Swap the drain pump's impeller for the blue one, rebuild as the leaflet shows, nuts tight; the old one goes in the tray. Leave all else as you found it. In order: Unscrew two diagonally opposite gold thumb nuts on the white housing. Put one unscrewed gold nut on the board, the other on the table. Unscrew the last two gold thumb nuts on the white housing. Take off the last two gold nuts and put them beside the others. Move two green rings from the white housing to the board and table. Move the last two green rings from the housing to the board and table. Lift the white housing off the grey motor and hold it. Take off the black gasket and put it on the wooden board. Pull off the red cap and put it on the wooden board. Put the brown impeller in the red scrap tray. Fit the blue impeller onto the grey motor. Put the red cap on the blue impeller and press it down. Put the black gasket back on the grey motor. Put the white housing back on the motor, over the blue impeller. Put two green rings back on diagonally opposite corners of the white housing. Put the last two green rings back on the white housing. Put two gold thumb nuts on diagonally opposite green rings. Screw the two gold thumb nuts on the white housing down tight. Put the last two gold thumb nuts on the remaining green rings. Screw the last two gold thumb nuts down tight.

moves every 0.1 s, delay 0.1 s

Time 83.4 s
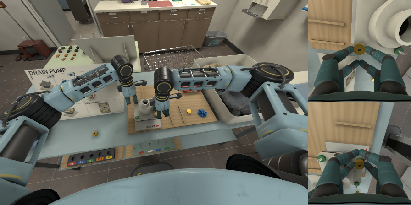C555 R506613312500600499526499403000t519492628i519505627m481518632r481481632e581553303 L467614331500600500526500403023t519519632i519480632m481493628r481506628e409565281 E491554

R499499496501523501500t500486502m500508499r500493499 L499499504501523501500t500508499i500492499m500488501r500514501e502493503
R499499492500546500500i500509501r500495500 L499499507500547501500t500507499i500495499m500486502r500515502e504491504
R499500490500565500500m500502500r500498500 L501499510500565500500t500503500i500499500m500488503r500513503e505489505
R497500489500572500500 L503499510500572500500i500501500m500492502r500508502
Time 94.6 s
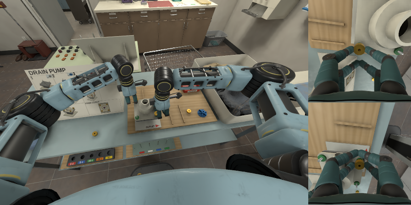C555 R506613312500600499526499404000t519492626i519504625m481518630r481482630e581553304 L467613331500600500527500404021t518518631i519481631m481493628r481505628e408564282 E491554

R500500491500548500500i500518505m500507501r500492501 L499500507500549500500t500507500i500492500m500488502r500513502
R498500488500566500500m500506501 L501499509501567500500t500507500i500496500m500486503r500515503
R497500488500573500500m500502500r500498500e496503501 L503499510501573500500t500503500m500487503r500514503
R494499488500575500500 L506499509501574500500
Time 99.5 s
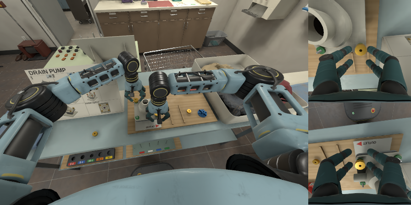C555 R502613305500600501400500495034t519475631i519525631m481526631r481475631e578556304 L472614336500600499400500495034t519525631i519475631m481475631r481524631e415560285 E491554

hold
hold
R499500499500499500500t500506500i500495500m500495500r500505500 L498500499501499500500t500494500i500506500m500506500r500495500
Rt500512500i500489500m500488500r500511500 L497500500t500488500i500512500m500512500r500489500
Rt500512500i500489500r500511500 L497499499501499500500t500488500i500512500m500512500r500489500
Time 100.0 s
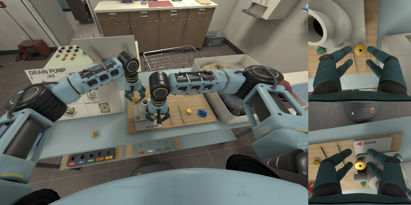C555 R502613305499600500400499496032t519476631i519524631m481525631r481475631e578556304 L471613336500600500400500496031t519524631i519476631m481476631r481524631e415560285 E491554

Rt500503500i500495500m500494500r500506500 L499499499t500499500i500505500m500502500r500495501
Rt500502498i500494497m500491496r500509496 Lt500492495i500516493m500511494r500490495
R501500499500496500500t500510494i500483491m500478490r500522490 L500500499500496500500t500482491i500530484m500523487r500478488
R504500500500475500500t500519489i500471482m500466480r500534480 L496500498500475500500t500475486i500538476m500532479r500470479
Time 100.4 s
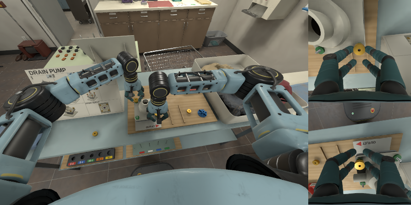C555 R502613305499600500400499495013t519485631i519515630m481520632r481481632e578556304 L471613337500600500400501495022t519519631i519480632m481486630r481514630e414560285 E491554

R507500501500451500500t500517490i500474483m500464479r500535479 L492499497500451500500t500476488i500536478m500523485r500478485e495501498
R509499504500434500500t500512493i500482488 L490499495500434500500t500474488i500538477m500522486r500478486
R509499506500427500500t500511494 L491499493500427500500
R507499508500425500500e507494498 L492499491500425500500
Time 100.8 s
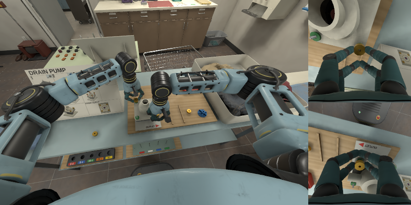C555 R504613306499600500412499453000t519493626i519503625m481518630r481482631e580555304 L469614336500600501412501452019t519517630i519482631m481495626r481506626e413561284 E491554

R505499510500424500500e505492499 L494500489500425499500
R502499511500424500500 L496499488500425499500
R500499510501428500500 L498500488500429499500
R499499507501449500500 L499499491499450500500
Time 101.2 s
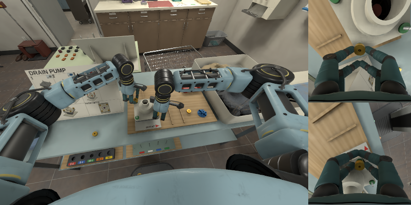C555 R506613310500600499482499402000t519493626i519503625m481518630r481482631e582554303 L467614333500600501482501402019t519518630i519482631m481496626r481506626e409563282 E491554

R498499503501473500500 L500499495500474500500
Rm500466480 L500499497500491500500
hold
hold
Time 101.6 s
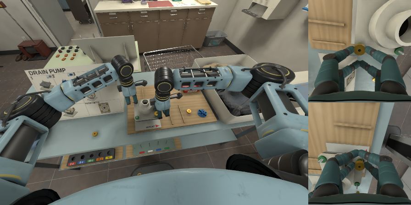C555 R506613312500600499526499403000t519493626i519503625m481518630r481482631e581553303 L467614331500600501526501403019t519518630i519482631m481496626r481506626e409565281 E491554

hold
R498499497i500483489 Lt500479491i500532483m500518489r500482489
R497498497500500501500t500505497i500490494m500473486r500527486 L500500498499501500500t500492497i500513495m500507496r500493496
Rt500493503i500506503m500490496r500510496 Lt500501500i500499500m500499500r500501500
R498499496499504501500t500484505i500519506m500505500r500495500 L499499498500505500500t500503500i500497500m500497500r500503500
R498499493500524500500t500484504i500521506m500508500r500493500 L499500502500525500500t500505500i500496500m500496500r500504500e501494502
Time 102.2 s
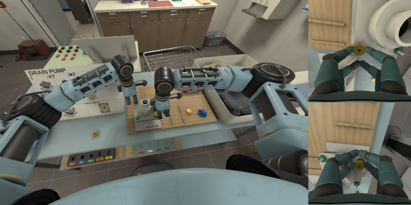C555 R506613312500600500526500403000t519491627i519504625m481518630r481481631e581553303 L467614330500600500526500403021t519518630i519480631m481495626r481507626e409565281 E491554

R498499490500548500500m500508501r500494500 L499500506500549500500t500507500i500495499m500487502r500511502
R497499488500566500500t500495501m500505501r500495501e500503500 L501500510500566500500t500504501i500495500m500486504r500513504
R497499488500573500500m500502501r500499501e497503501 L504499511500573500500i500498500m500487504r500512504
R495499489499575500500e495502502 L506498510500574499500m500491502r500508502
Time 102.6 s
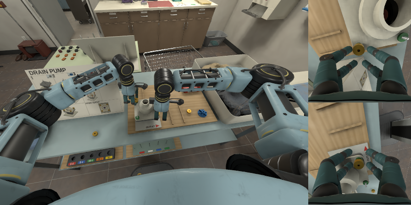C555 R506613309500600500481500402031t519476631i519523631m481525631r481475631e582554303 L467614332500600500481500402033t519525631i519475631m481485628r481516628e410563282 E491554

R493500490499575500500m500499500r500501500e492503503 L508499508500575500500m500494501r500505501
R490499492500575500500 L509498506501575499500m500497501
R489500494500571500500 L510500504501571500500m500498501e510493505
R492500496500550500500 L507499502501550500500
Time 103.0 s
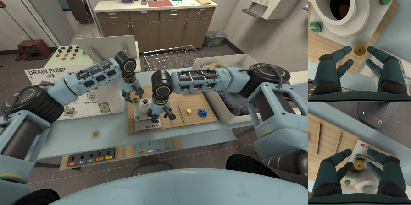C555 R504612306499600500412499453034t519475631i519524631m481525631r481475631e579554304 L469613336500600500412500453034t519525631i519475631m481476630r481524631e413560284 E491554

L504499500500526500500
hold
R500499499500502501500 L500500499500502500500
hold
